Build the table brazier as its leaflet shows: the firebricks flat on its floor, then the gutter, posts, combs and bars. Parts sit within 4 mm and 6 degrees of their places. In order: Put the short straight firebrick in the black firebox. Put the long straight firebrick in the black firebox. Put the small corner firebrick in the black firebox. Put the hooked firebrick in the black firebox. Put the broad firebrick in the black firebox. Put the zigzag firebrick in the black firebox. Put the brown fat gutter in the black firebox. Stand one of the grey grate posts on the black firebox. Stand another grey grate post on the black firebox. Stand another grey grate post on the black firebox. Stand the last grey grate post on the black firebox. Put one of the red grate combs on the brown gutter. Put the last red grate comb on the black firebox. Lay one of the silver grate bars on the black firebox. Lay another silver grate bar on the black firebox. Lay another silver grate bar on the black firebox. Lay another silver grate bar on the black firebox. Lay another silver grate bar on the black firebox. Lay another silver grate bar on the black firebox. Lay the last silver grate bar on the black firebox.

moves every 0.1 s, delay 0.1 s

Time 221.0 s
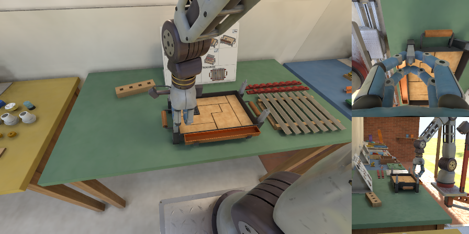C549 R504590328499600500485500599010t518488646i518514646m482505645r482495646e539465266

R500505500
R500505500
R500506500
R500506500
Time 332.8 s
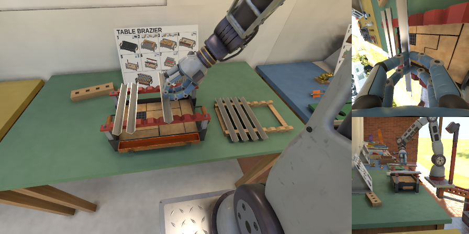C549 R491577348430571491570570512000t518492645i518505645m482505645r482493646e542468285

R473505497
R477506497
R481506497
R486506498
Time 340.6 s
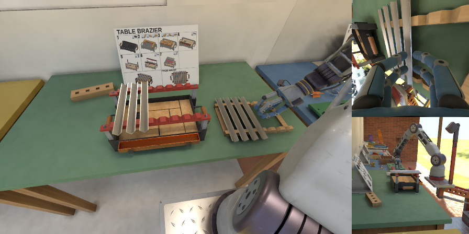C549 R592612359431573494572569505010t518487646i518513647m482513647r482487647e594496315

hold
hold
hold
hold
hold
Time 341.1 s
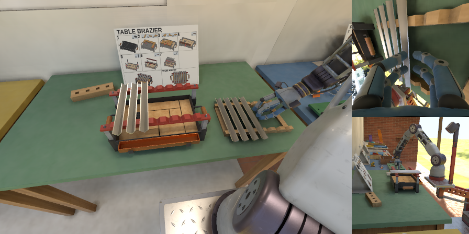C549 R592614359432573494573568506010t518487646i518513647m482513647r482487647e594497316

hold
R499500500
R497501500501500500500
R495501501
R494502501
R495504500
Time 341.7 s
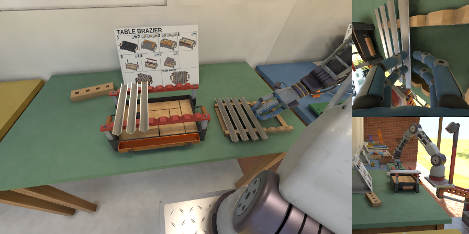C549 R591615359432573495573568506010t518487646i518513647m482513647r482487647e594497316

R495505499500499500500
R495504499
R496504500
R497504499
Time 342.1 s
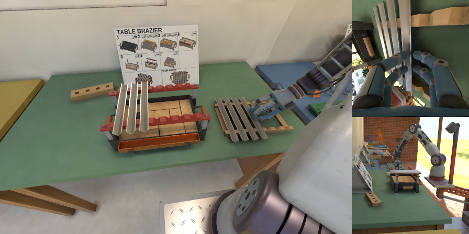C549 R588617359432573494573568507010t518487646i518513647m482513647r482487647e593497317

hold
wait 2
Rt500503500i500497500m500496500r500503500
Rt500505500i500495500m500494500r500505500
Ri500495500m500494500
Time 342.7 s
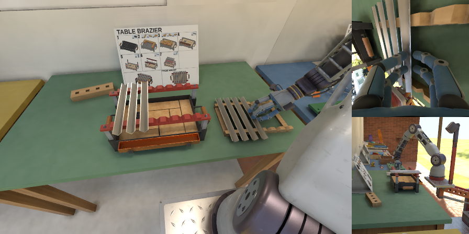C549 R588617359432573494573568507009t518487646i518513647m482513647r482487647e593498317

Rt500505500i500495500m500494500r500505500
Rt500505500i500495500m500499499r500505500
Rt500501499i500496498m500495498r500503499
Rt500506496i500489494m500487494r500510495
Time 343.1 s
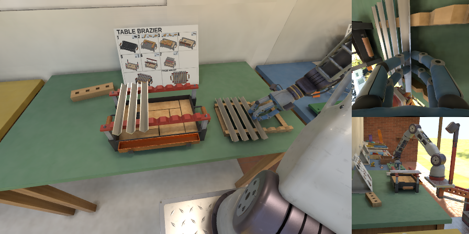C549 R588617359432573494573568507000t518493647i518508647m482508648r482492647e593497317

Rt500511494i500482490m500480490r500516491
Rt500512494i500481490m500480489r500518490
Ri500482491
Rm500481490
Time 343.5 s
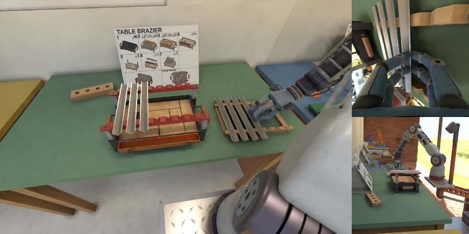C549 R588617359432573494573568507000t518494646i518506646m482506646r482494646e593498317

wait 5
R500498500
R499496501
R499494501
R499492501
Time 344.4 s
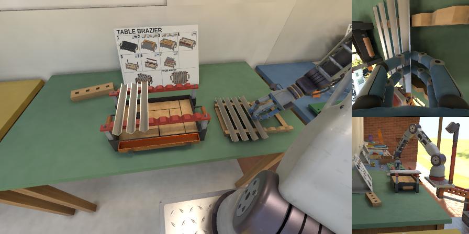C549 R588616359432573494573568507000t518494646i518506646m482506646r482494646e593497317

R500490500
R500488500
R500484500
R499481500
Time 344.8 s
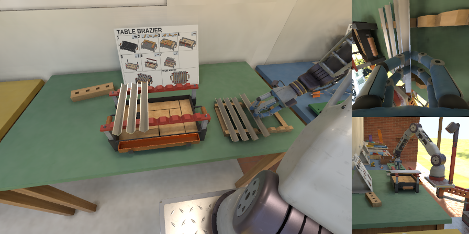C549 R587612359432573494573568507000t518494646i518506646m482506646r482494646e591495315

R499480500
R498480500
R495479500
R491478499
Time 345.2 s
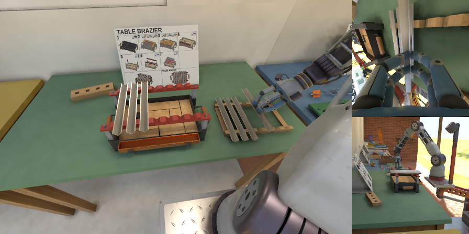C549 R587604359432573494573568507000t518494646i518506646m482506646r482494646e588491312

R485477497
R481478496
R477479496
R474482497500499501500
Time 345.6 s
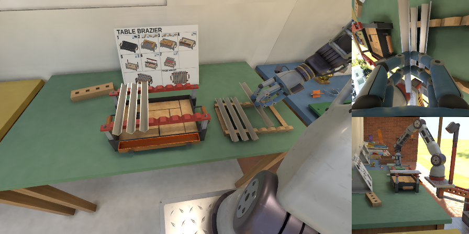C549 R580594358432573494573568507000t518494646i518506646m482506646r482494646e582484307

R472484497
R472486497
R472486497500499501500
R472487498
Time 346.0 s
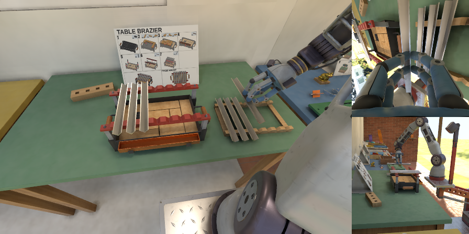C549 R568588356432573493572569508000t518494646i518506646m482506646r482494646e574479303

R472486498
R472486497500500501500
R471487497
R470489497500499501500
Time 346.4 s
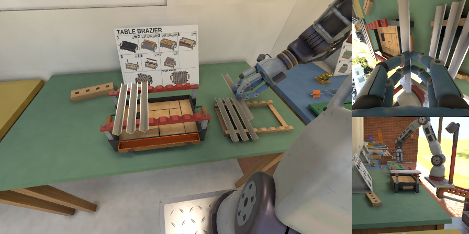C549 R556582355431572493572569508000t518494646i518506646m482506646r482494646e567475298

R469491496
R469493496
R469494496i500483491m500482491r500518490
R469495497500500501500
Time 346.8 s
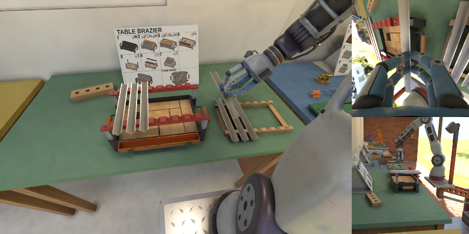C549 R543579354431572492571569509000t518494646i518506646m482506646r482494646e560472293

R469497498
R469499498
R468499498500499501500
R467499497
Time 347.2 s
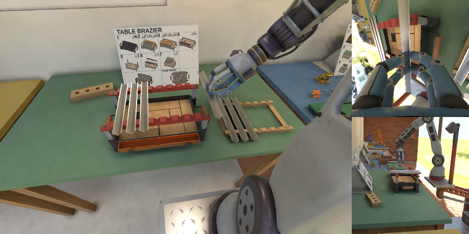C549 R530578353431572492571570509000t518494646i518506646m482506646r482494646e554470290

R467499497
R468498497
R469498496
R469499496
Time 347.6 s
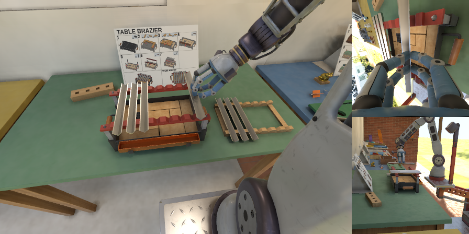C549 R516577351430571491571570509000t518494646i518506646m482506646r482494646e549469288

R469500496
R469500496500499501500
R470500496
R470501497
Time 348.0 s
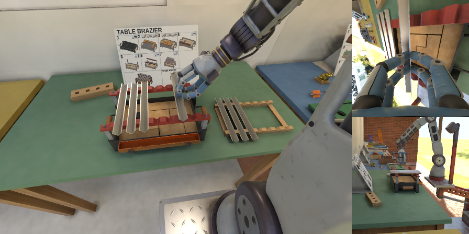C549 R502577350430571491570571510000t518494646i518506646m482506646r482494646e545468287

R471502497
R473503497
R477504497
R482506497
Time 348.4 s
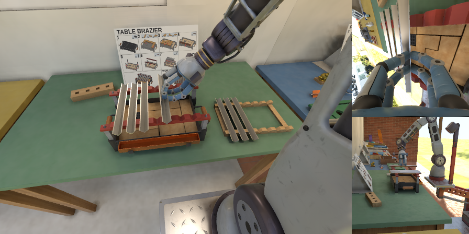C549 R490578348430571491570571510000t518494646i518506646m482506646r482494646e542468287

R486506498
R489504499
R493503499
R496502499
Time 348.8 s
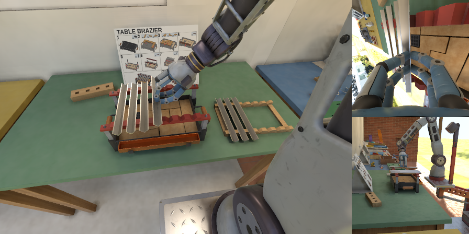C549 R485581348430571491570571510000t518494646i518506646m482506646r482494646e539469288

hold
hold
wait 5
R500501500
R501504499
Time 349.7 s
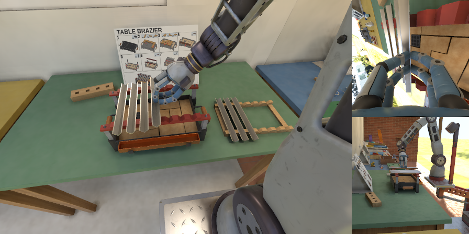C549 R484581348430571491570571510000t518494646i518506646m482506646r482494646e539469288

R501506498
R501506499500500499500
R501506500
R500506499
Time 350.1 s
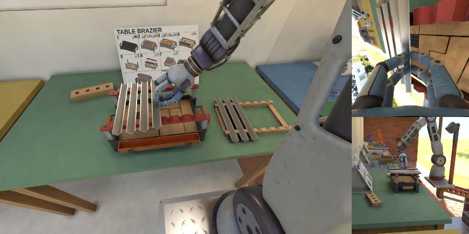C549 R484584347430571491571570510000t518494646i518506646m482506646r482494646e539469290

R500505499
R500505500
R500505501
hold
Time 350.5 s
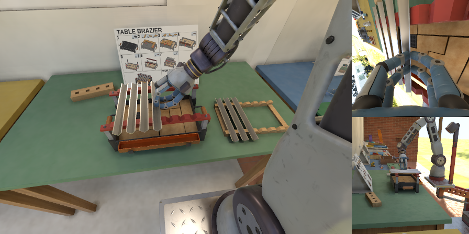C549 R484586347430571491570570510000t518494646i518506646m482506646r482493646e538470291

R500499500t500512493i500484492r500519489
hold
R500500500
hold
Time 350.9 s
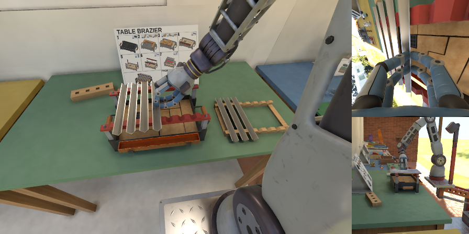C549 R484586347430571491571570510000t518494645i518506646m482506646r482494646e538470291

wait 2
Rt500507497i500490496m500489496r500512495
Rt500501499i500498499m500498499r500502499
Rt500499500i500501500m500501500r500499500
hold
Rt500500499i500501500
Rt500499500m500501500r500500499
Rt500497500i500503500m500503500r500497500
Rr500497500
hold
Ri500503500m500504500r500498500
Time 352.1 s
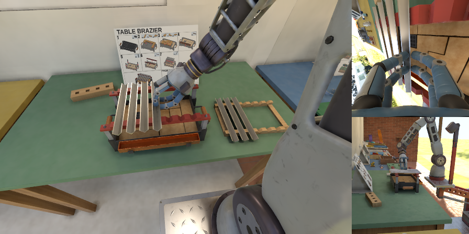C549 R484586347430571491571570510005t518489646i518510646m482510647r482489646e538470291

Rt500499501m500503500
Rt500498501r500498501
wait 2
R503497500
R506494500
R509491500
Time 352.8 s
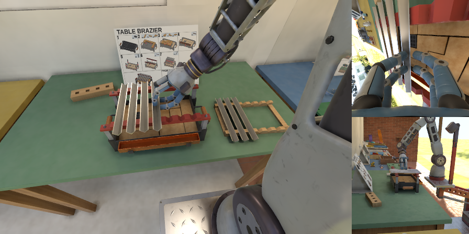C549 R485585347430571491571570510010t518487646i518513646m482513647r482487647e539470291

R512490501
R522491504500501500500
R532494506
R541496507
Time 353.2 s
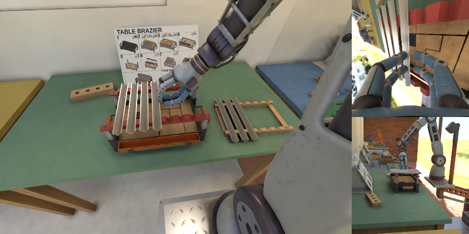C549 R491582348430571491571570510010t518487646i518513646m482513647r482487647e541469288

R546496506
R549497505500501499500
R548498504
R548498504
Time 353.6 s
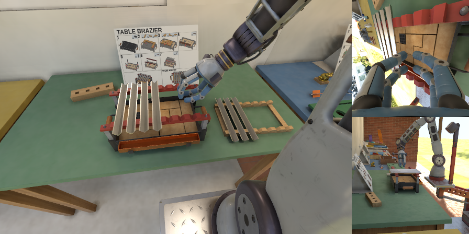C549 R509580350430571492571570509010t518487646i518513646m482513647r482487647e547469288

R548500506499500499500
R548504506499501499500
R547508506
R546513505500500499500
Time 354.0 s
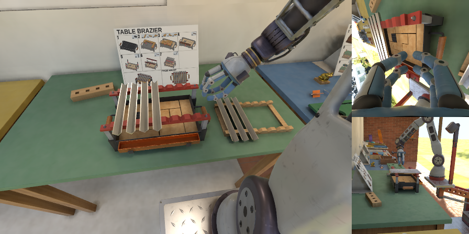C549 R530580352431572493571570508010t518487646i518513646m482513647r482487647e554470291

R545518506
R544520506500501499500
R543521505
R544521504
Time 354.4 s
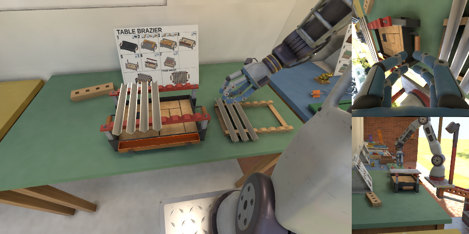C549 R549587355431572493572569507010t518487646i518513646m482513647r482487647e564474299

R545521503
R545521503500501499500
R542522505
R538526506
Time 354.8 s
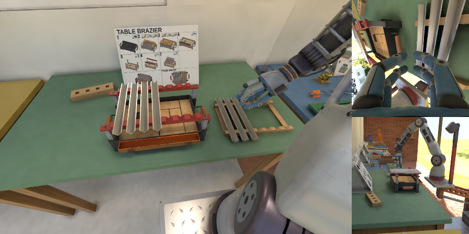C549 R568595356431572494572569506010t518487646i518513646m482513647r482487647e576481306

R533531506500500499500
R520533502
R507530499
R500522499
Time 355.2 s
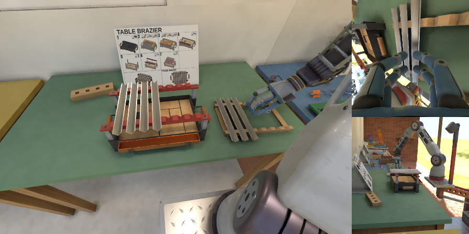C549 R581608358431572494572569506010t518487646i518513646m482513647r482487647e587491313

R499514500
hold
hold
R500500499
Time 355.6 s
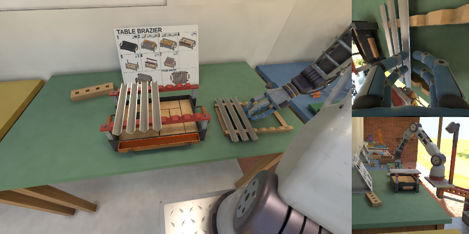C549 R581614358432573494572569506010t518487646i518513646m482513647r482487647e589494316

hold
hold
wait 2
R499501501
R498502501
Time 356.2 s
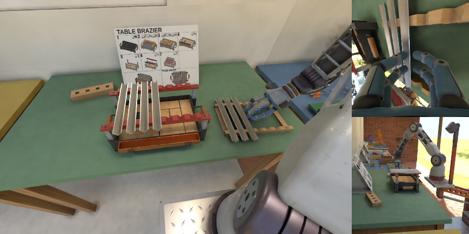C549 R581614358432573494573568506010t518487646i518513646m482513647r482487647e589494316

R496504501
R496504500
R496504500
R496504500
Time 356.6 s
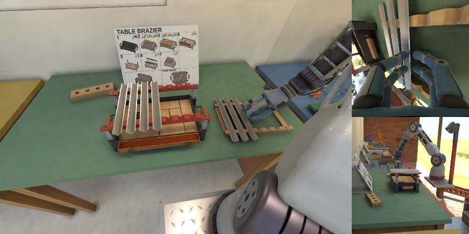C549 R580616358432573494573568506010t518487646i518513646m482513647r482487647e589494317

R495504500
R495504500
hold
hold
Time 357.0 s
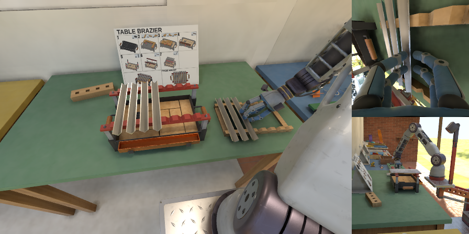C549 R578618358432573494573569506010t518487646i518513646m482513647r482487647e588495318

hold
Rt500503500i500498500m500496500r500504500
Rt500505500i500496500m500494500r500505500
Rt500505500i500496500r500506500
Rt500505500i500496500m500494499r500506499
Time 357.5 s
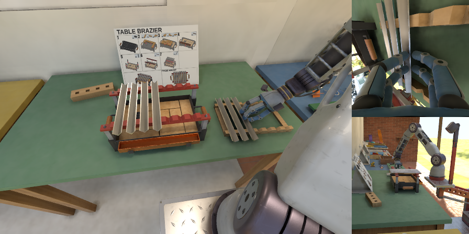C549 R578618358432573494573568506004t518490647i518511646m482509647r482490647e588495318

Rt500505500i500496500r500505499
Rt500499500i500496501m500499500r500501500
Rt500503498i500497499m500495498r500504498
Rt500508496i500490495m500488495r500512495
Rt500514493i500484490m500481490r500519490
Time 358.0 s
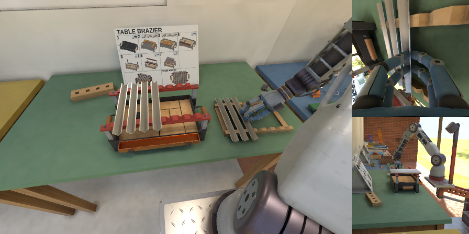C549 R578618358432573494573568506000t518492647i518507647m482508647r482492647e588495318

Rt500514493i500482490m500480489r500520489
Rm500480489
Rr500519490
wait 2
R500498501
R500496501
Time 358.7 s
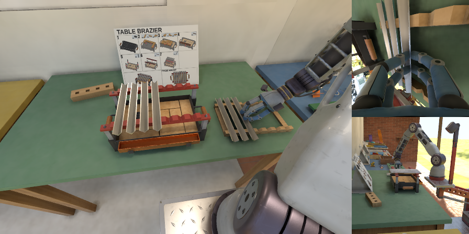C549 R578618358432573494573569506000t518494646i518506646m482506646r482494646e588495318

R501493500
R501491499
R501489500
R500486500
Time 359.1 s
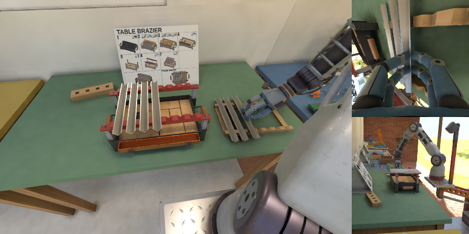C549 R578615358432573494573568506000t518494646i518506646m482506646r482494646e588493317

R499483500
R498481500
R498480500
R498479500
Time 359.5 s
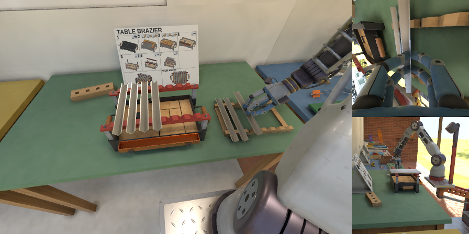C549 R578607358432573494573568506000t518494646i518506646m482506646r482494646e585490313

R496478500
R492476500
R487476499
R482477498
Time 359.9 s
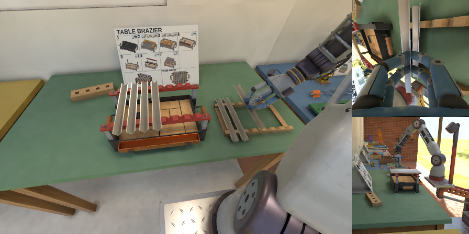C549 R575598358432573494573568506000t518494646i518506646m482506646r482494646e581485309

R478479497500499501500
R476481497
R473482497
R472482497
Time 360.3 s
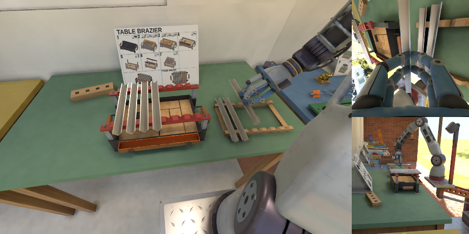C549 R566589357432573494572569507000t518494646i518506646m482506646r482494646e573479304

R472483497500499501500
R472484497
R471485497500499501500
R471486497500499501500
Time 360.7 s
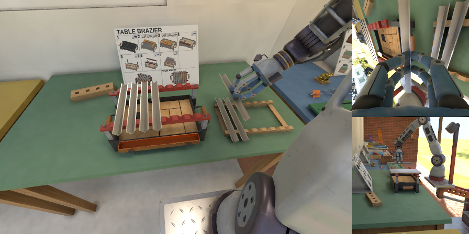C549 R553582356431572493572569508000t518494646i518506646m482506646r482494646e565475298

R470488497
R469490497
R469492497500499501500
R469494497
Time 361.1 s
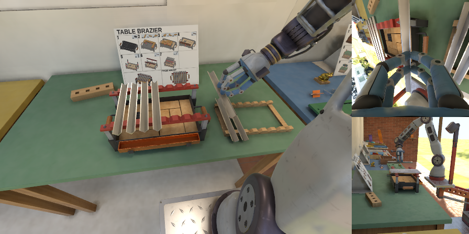C549 R541578354431572492572569508000t518494646i518506646m482506646r482494646e559471293

R468497497
R468499496
R468501496500500501500
R468501496
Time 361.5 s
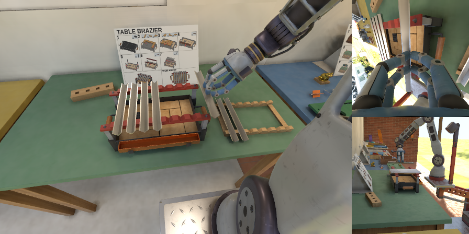C549 R527577353431572492571570509000t518494646i518506646m482506646r482494646e553470290

R469500497500499501500
R470498497
R469499497
R469500497
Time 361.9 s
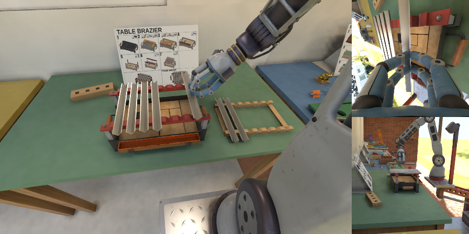C549 R514577352430571491570570509000t518494646i518506646m482506646r482494646e549469288

R470502497
R472503496
R475506496
R480507497
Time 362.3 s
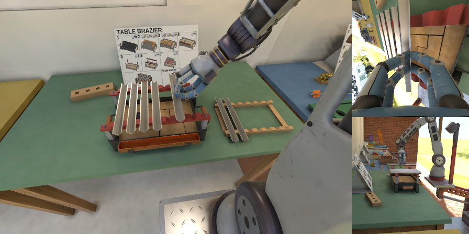C549 R501578350430571491570570509000t518494646i518506646m482506646r482494646e545468287

R485507498
R489506499
R493504499t500512494i500482490
R496502500
